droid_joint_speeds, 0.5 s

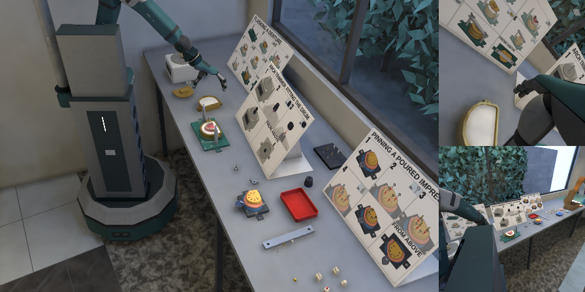R joints 104 11 124 7 -13, -55 -482 904, -14 1 -99, -6 -100 0, 96, tips 15 -23 117, 21 111 121, 4 113 121. Torso joints 527. Base. Camera -1648 -516 1940, 75 -1 -66, 0 -100 0

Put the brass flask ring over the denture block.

[0.00, 0.16, 0.08, -0.23, -0.02, 0.00, 0.000, 0.014, 0.006, 0.000, 0.002, -0.001, 0.001, 0.000, 0.000, 0.000, 0.000, 0.000, 0.000]
